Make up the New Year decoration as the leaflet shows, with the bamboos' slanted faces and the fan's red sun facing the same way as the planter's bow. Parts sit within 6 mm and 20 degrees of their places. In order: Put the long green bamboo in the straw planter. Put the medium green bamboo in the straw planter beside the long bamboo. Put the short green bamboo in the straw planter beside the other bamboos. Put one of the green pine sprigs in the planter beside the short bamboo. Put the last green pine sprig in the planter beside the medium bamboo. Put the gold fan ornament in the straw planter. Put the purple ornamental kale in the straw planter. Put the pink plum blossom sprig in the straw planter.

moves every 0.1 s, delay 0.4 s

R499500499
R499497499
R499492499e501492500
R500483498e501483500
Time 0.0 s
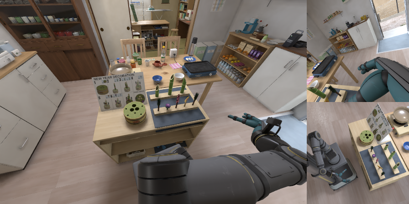C547 R590589313468537587594525524080t513490603i518589604m503589605e504552253

R500475498e501476500
R499468498e500474500
R499469499e500473501
R499470499e500473501
R500473499e501473501
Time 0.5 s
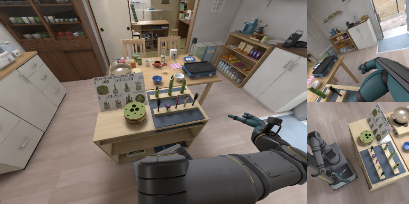C547 R590588313468537587594525524080t513490603i518589604m503589605e504551253

R499473498e501474500
R499474498e501474500
R499474498e501474500
R499475499e501474500
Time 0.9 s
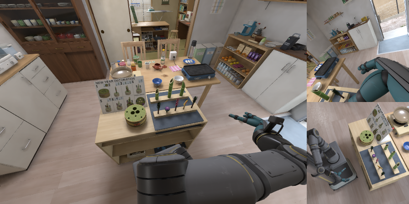C547 R592587314468537587594525523080t513490603i518589604m503589605e505551254

R499478499e502473500
R499485499e503477500
hold
hold
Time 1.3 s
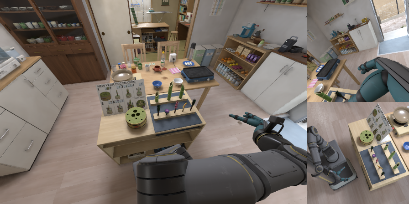C548 R589591307468537587594525524080t513490603i518589604m503589605e502556247

hold
hold
R500499499
R503499504499500498500
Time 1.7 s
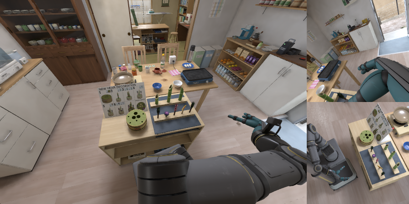C547 R590590312467537587594525525080t513490603i518589604m503589605e504552252

R507499514498501496500
R512499528496502493500e511494508
R515499543494502490500e515492513
R515501558492502487500e519491517
R511502572492502485500e522490520
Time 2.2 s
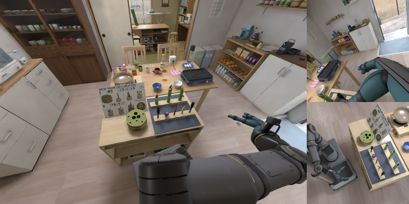C547 R591590313468537587594524524080t513490603i518589604m503589605e505553252

R503505586492503483500e524491524
R490509596493502483500e525491527
R473515602494502484500e526493531
R454520602494502487500e525495533
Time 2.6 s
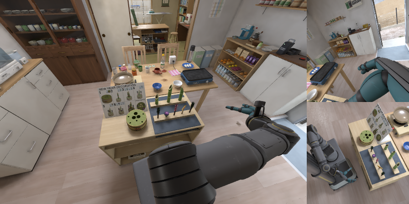C547 R596590329474547584597515521080t513490603i518589604m503590605e509550255

R434526595494502489500e523497535
R416529583494501492500
R401533566492501496500
R392535546489501499500
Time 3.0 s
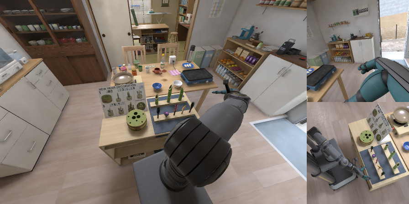C547 R593595361486558580598498519080t513490603i518589604m503590605e518547264

R390535525487501500500e513505533
R394533506486500501500e511506530
R403527491485500502500e510506526
R414521482485499503500e507506522
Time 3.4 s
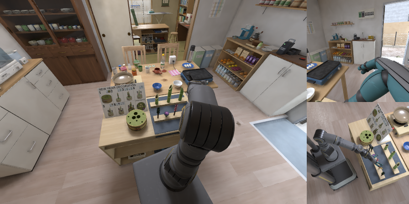C547 R565605389492566575598491518080t513490603i518589604m503590605e525547276

R428515477486498502500e505506518
R446511477488498502500e504505514
R463506481491499501500e503504510
R480503488e502502506
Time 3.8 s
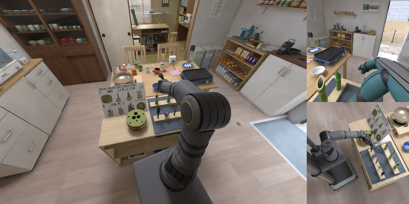C547 R530617391492577563598495518080t513490603i518589604m503590605e529548286

hold
R497499498499499500500
R499499499
hold
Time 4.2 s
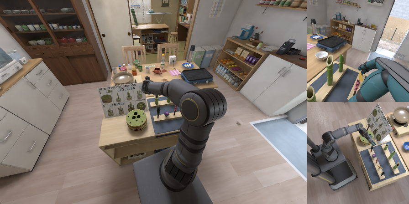C547 R512621383490585552598500520080t513490603i518589604m503590605e530550291

hold
hold
hold
R500499497
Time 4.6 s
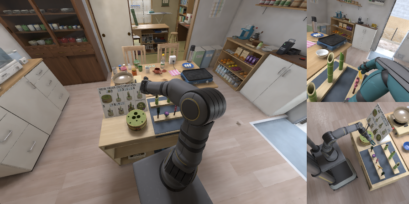C547 R511621383489586550598500521080t513490603i518589604m503590605e530550291

hold
hold
R499499498
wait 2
B502497495
B508490481
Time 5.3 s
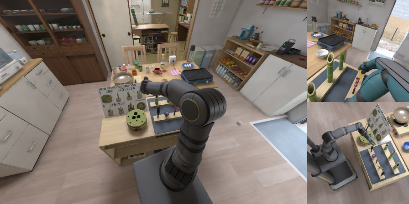C547 R511621382489586550598500521080t513490603i518589604m503590605e530550291

B514480464
B519474452
B519473452
B515479462
B507489480
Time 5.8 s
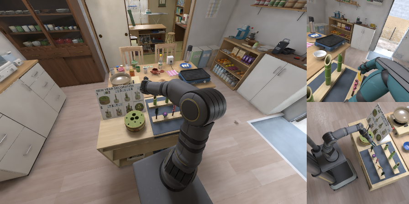C547 R512623383490586551598500519080t513490603i518589604m503590605e529553290

hold
hold
hold
R501500502
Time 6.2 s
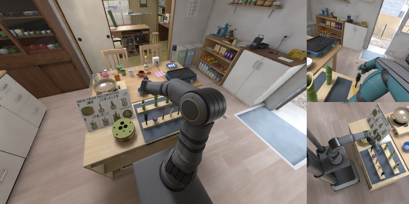C548 R513622383490586551598500519080t513490603i518589604m503590605e529551291

hold
hold
hold
R500505505t500505501i500495501m500495500
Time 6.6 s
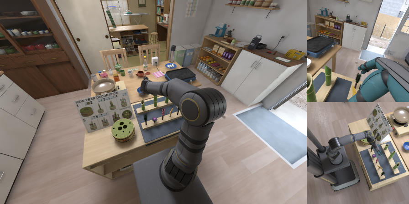C548 R512622382490586551598500519080t513490603i518589604m503590605e531551291

R499510511t500510501i500490501m500489500
R497521522t500511501i500488501m500488500
R496532532t500506500i500495500m500490500
R495542541t500505500i500496500m500495500
R494548545i500499500m500499500
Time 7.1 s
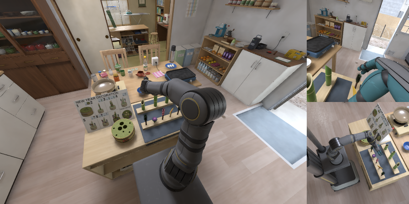C548 R513621384490586551598500520080t513492604i518586605m503587605e532550293

R494550547t500514500i500491500m500496500
R494550546501500500500t500502500i500499500m500499500
R495545542t500510500i500494500m500496500
R496538537t500495500i500503500m500501500
